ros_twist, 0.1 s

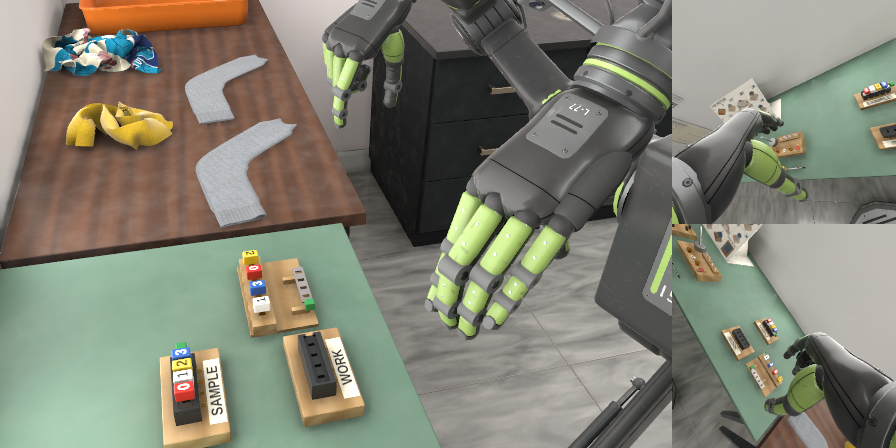R 286 -397 295, 0 0 -100, 99 15 0, 48, tips 15 3 125, 16 89 125, 6 44 74, -10 40 66, -21 39 59. L 423 -39 345, 0 0 -100, -100 0 0, 96, tips 15 12 123, 21 -106 124, 4 -106 125, -13 -107 122, -28 -104 102. Base. Camera 731 193 649, -46 -67 -59, -83 56 1

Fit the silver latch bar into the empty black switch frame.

right_twist: {linear: {x: 0.075, y: 0.002, z: -0.130}, angular: {x: 0.01, y: -0.01, z: 1.53}}
right_gripper: {position: 0.031}
right_thumb: {thumb_x: 0.000, thumb_y: 0.038, thumb_z: 0.002}
right_index: {index_x: 0.000, index_y: -0.033, index_z: 0.003}
right_middle: {middle_x: 0.000, middle_y: 0.000, middle_z: 0.000}
right_ring: {ring_x: 0.000, ring_y: 0.000, ring_z: 0.000}
right_little: {little_x: 0.000, little_y: 0.000, little_z: 0.000}
left_twist: {linear: {x: 0.005, y: -0.006, z: -0.002}, angular: {x: 0.00, y: 0.00, z: 0.00}}
left_gripper: {position: 0.096}
left_thumb: {thumb_x: 0.000, thumb_y: 0.000, thumb_z: 0.000}
left_index: {index_x: 0.000, index_y: 0.000, index_z: 0.000}
left_middle: {middle_x: 0.000, middle_y: 0.000, middle_z: 0.000}
left_ring: {ring_x: 0.000, ring_y: 0.000, ring_z: 0.000}
left_little: {little_x: 0.000, little_y: 0.000, little_z: 0.000}
cmd_vel: {linear: {x: 0.000, y: 0.000}, angular: {z: 0.00}}
